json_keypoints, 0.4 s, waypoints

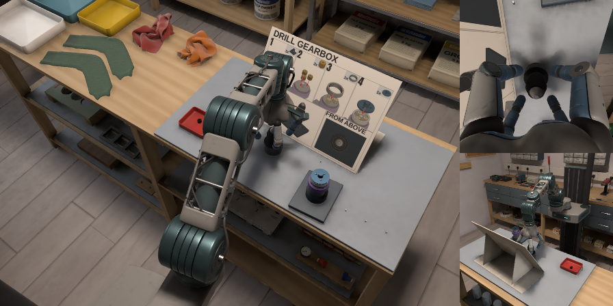R 704 130 89, -1 0 -100, -67 75 0, 75, tips 0 -48 157, 46 0 157, 0 46 157, -46 0 157. Camera 13 -276 1063, 46 39 -80, 59 -81 -6
{"arm": {"points": [704.9, 130.4, 209.5, 735.2, 94.4, 89.3, 672.0, 165.3, 89.6], "thumb": [0.0, -47.5, 157.4], "index": [46.3, 0.0, 157.2], "middle": [0.0, 46.5, 157.1], "ring": [-46.3, 0.0, 157.3]}}

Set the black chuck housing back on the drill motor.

{"arm": {"points": [704.2, 130.5, 158.7, 734.0, 94.9, 38.7, 673.0, 165.2, 38.8], "thumb": [0.0, -46.3, 157.3], "index": [45.9, 0.0, 157.6], "middle": [0.0, 46.8, 157.5], "ring": [-45.9, 0.0, 157.6]}}
